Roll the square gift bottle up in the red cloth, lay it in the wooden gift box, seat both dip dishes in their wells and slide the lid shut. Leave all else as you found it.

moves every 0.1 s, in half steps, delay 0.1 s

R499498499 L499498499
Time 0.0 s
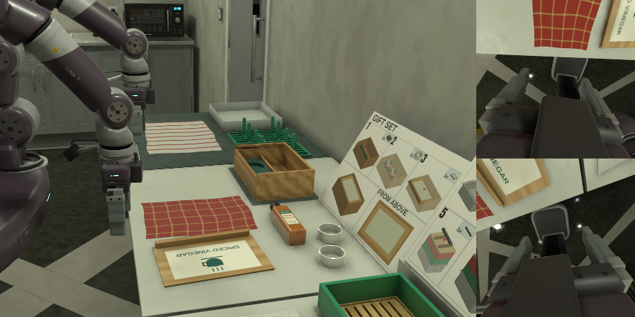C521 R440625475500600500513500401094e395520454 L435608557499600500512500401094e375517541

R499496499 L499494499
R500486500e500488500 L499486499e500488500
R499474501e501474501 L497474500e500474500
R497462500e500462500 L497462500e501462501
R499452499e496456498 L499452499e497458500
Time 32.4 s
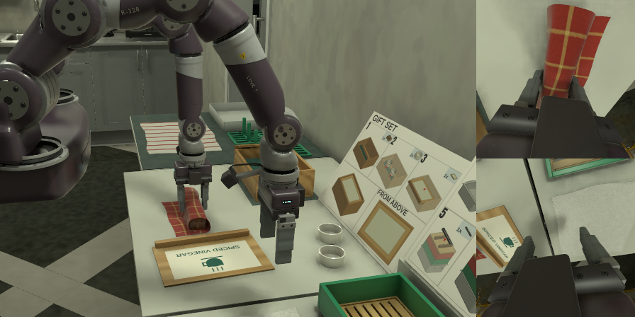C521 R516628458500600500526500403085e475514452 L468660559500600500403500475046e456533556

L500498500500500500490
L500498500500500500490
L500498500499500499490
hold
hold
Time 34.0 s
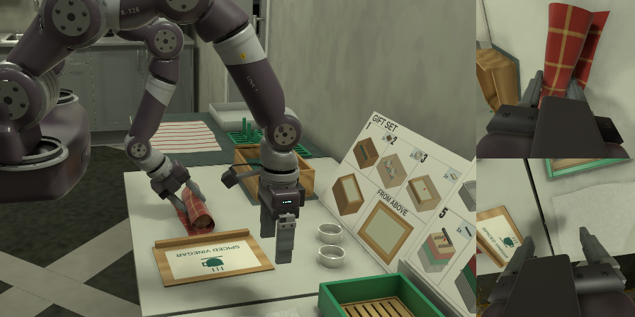C521 R517628458500600500526500403085e475514452 L469658560564575517428566481046e451545555

L501498501513500452512
L497496500507500469500
L493498498502500490500
L497502500
L497500500
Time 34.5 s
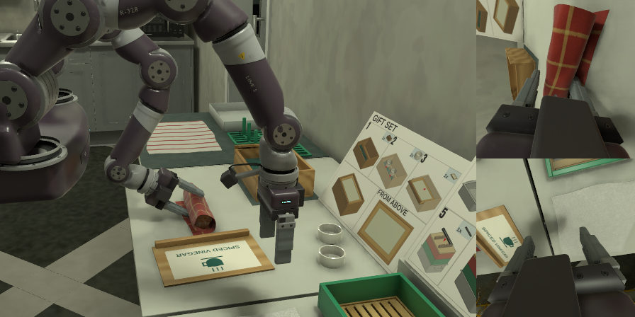C521 R516628458500600500526500403085e475514452 L470657560583552522450585487057e448563555

hold
L493496498499500501515
L475486493
L458482490498500507512
L472480493496500520500
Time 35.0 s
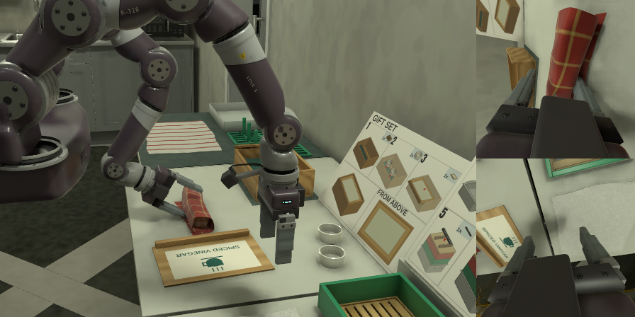C521 R516628458500600500526500403085e475514452 L467655559582553522449585486077e447562555

Re501500499 L490484498491500535500e521418505
L503486500488500546503
L507486502486500553500
L503486500482500560500
L497482500482500566500
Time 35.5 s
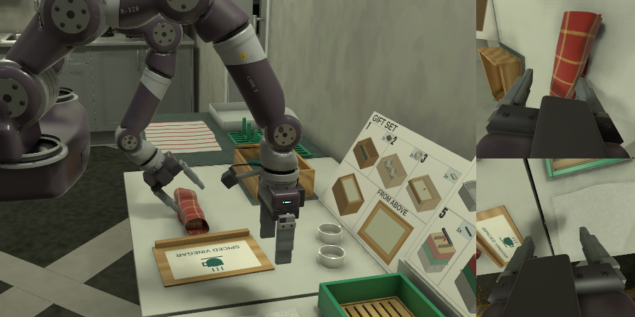C521 R516628458500600500526500403085e476514452 L466651559558580516423560480080e451541555

L497478500482500569500
L496476498482500569500
L494474497482500566500
L490472493483500562500
L477476472490500545500
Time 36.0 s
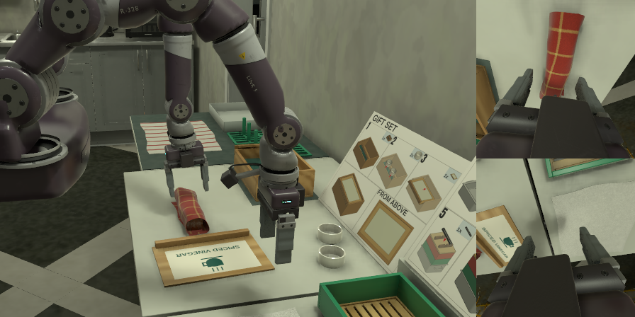C521 R516628458500600500526500403085e475514452 L465647559504600501403504474080e451520555

L461484446496500528500
L447490421502500514500
L439494404505500506500
L438498397507500502500
L438498397506500500500
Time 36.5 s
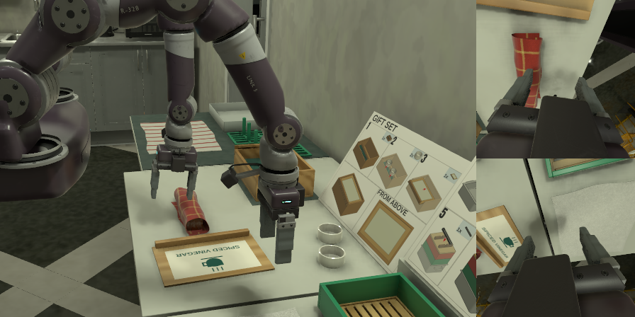C521 R516628458500600500526500403085e475514452 L454644541486599501404487474080e452517542

L436498398506500500500
L436498401504502502500
Re500500500 L435498400504502502500e456500393
L439498407504500502500
L458498446
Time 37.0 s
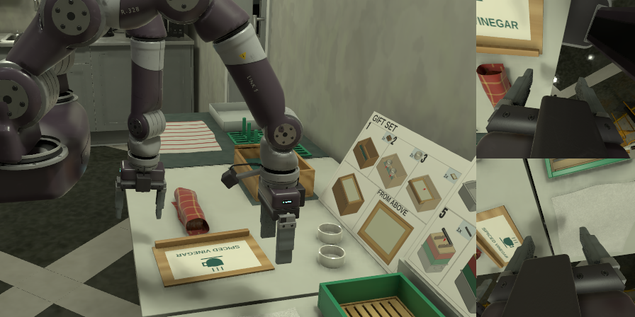C521 R517628458500600500526500403085e475514452 L438644513486599508404489474080e444517513

L484498482
L499500501499500501500
hold
hold
B500501500
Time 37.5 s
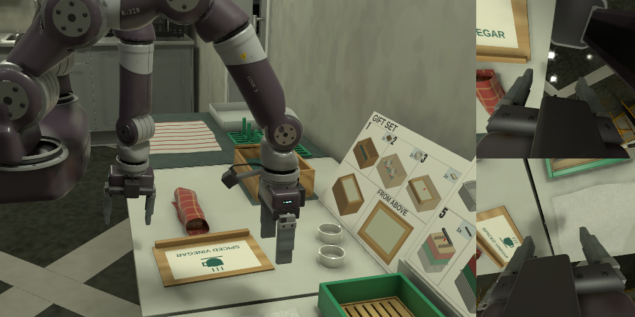C521 R517628458500600500526500403085e476514452 L435644509485598509404488474080e440517506

B502509500
B504524500
B507539499
B509547499
B509547500
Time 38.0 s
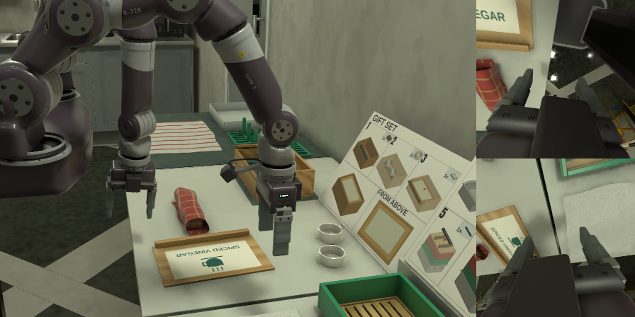C521 R516628469500600501526501403085e475514462 L434644520485598509404488474080e440517515

B507539500
B504524500
B504509500
B512504500
B525507500
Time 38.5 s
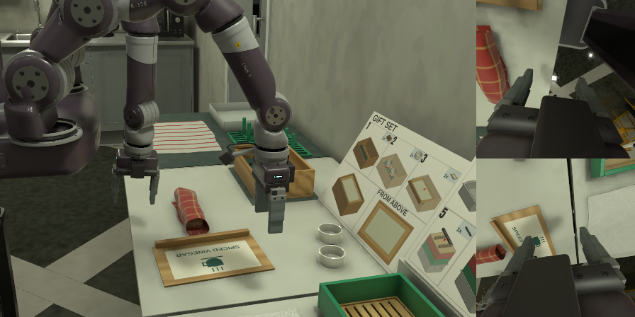C521 R515627484500600500526500403085e474514478 L433644535485599509404488474080e438517531

B538512500
B547516500
B553519500
L500498503 B554519499
B550517499
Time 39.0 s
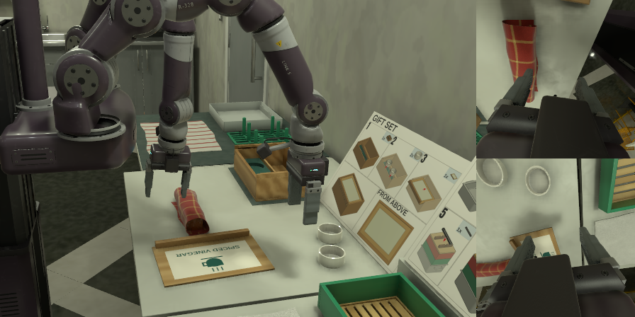C521 R535628498500600500526500403085e491514490 L454644549485598509404488474080e456517543

B543514500
B531510500
B518506500
hold
hold
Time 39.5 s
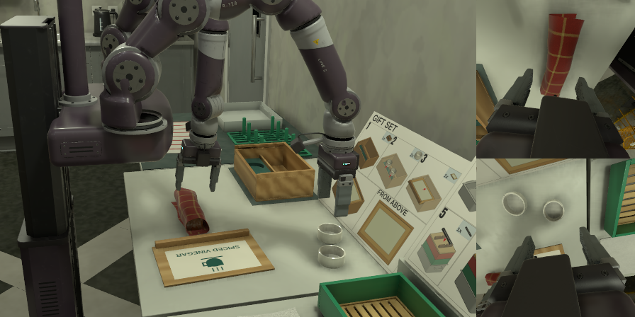C521 R551628507500600500526500403085e508514501 L469644558485598509404488474080e473516554

hold
hold
hold
hold
hold
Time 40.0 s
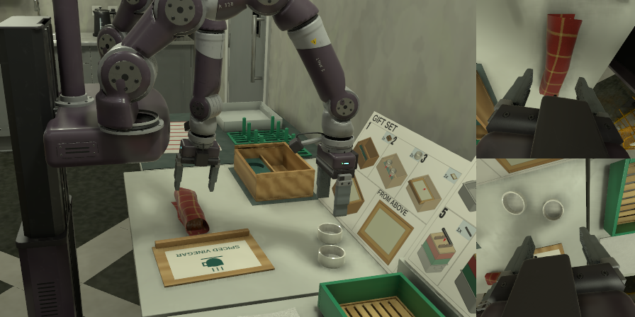C521 R550628506500600500526500403085e509514501 L469644557485598509404488474080e474517554

hold
hold
hold
L490524501492500488497
L483550502487500477500
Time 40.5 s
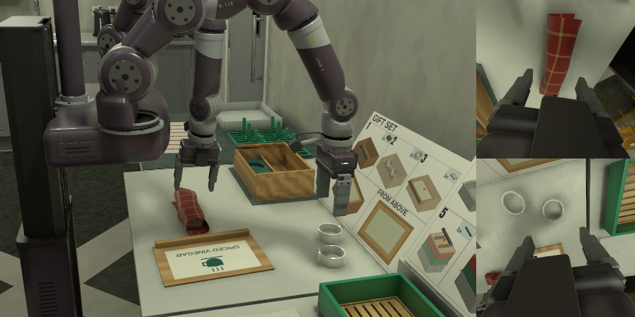C521 R550628506500600500526500403085e509514501 L469644557486599508404489474080e474517554

L481560503488500478500
L490556504491500484500
L494546503
L496534501497500497500
L497518500499500499500
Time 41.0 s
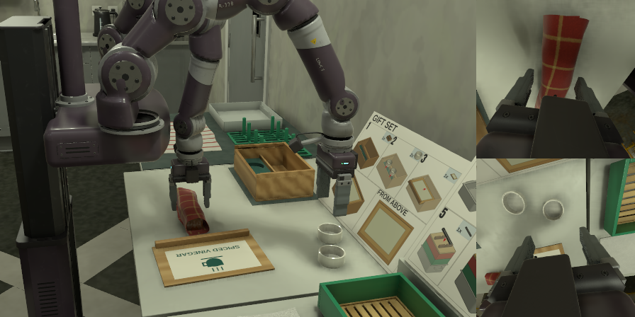C521 R550628506500600500526500403085e509514501 L466658558499600501403500474077e475530552

hold
hold
L497498503500500500460
L497500503500500500460
L499500501500500500460
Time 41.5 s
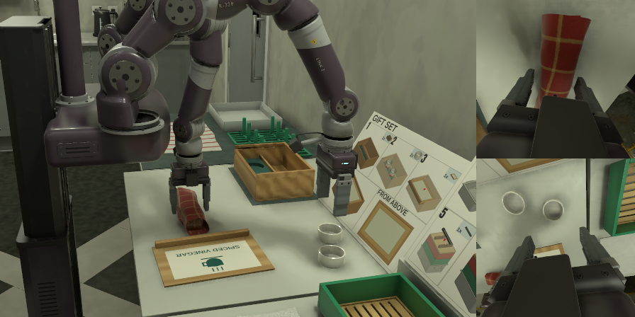C521 R550628506500600500526500403085e509514501 L466660558500600500403500474060e476533551

L499498501499500499490
L499498501499500499490
L499500501500500500490
hold
hold
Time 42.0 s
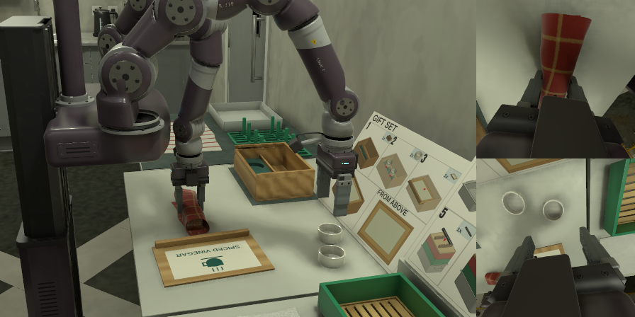C521 R550628506500600500526500403085e509514501 L466660558500600500403500474046e476533551

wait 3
R506534503 L500464503
R513570505 L505428512
R512584508499498499500 L527416535
R510578507499498499500 L547420560
R505570506 L559426576
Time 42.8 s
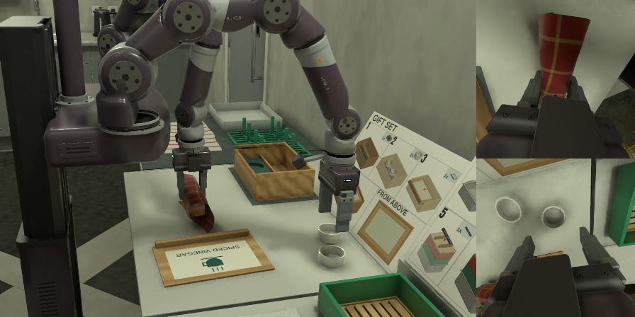C521 R552640507499600500526500403085e514524502 L468649561500600499403500475046e475521558

R500558503 L563432580
R497534500 L565438579
L567444579
L572458584501498499500
L578470588
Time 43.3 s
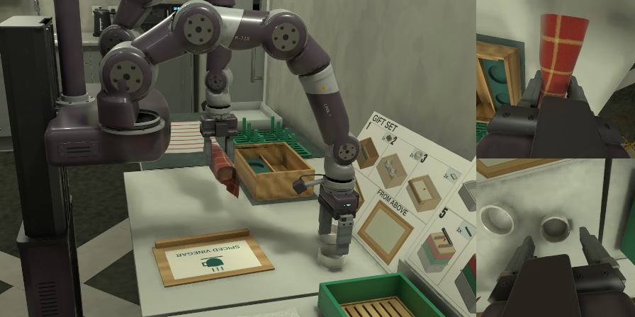C521 R553652507500600500526500404085e517535502 L485632581499600500403499475046e475505582

L577484592
L580494595
L578498594
L578496594
L578496591
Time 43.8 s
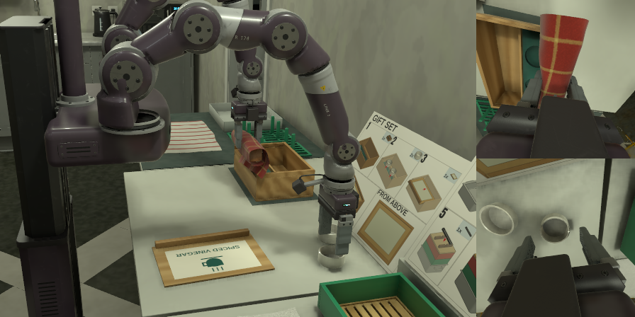C521 R553652507500600500526500404085e517535502 L506629604499600499403499474046e478507599

L580500587503500497500
L579510566506500486500
L575518543510500475500
L546512517506500480500
L515500505
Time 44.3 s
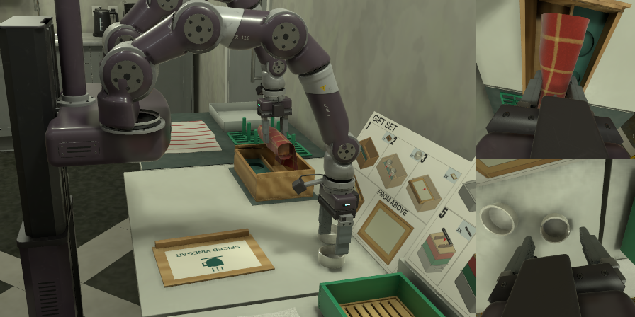C521 R553652508500600500526500404085e517534502 L527632623508600502404508474046e483516608

L503496500500500497500
hold
L497496500
hold
hold
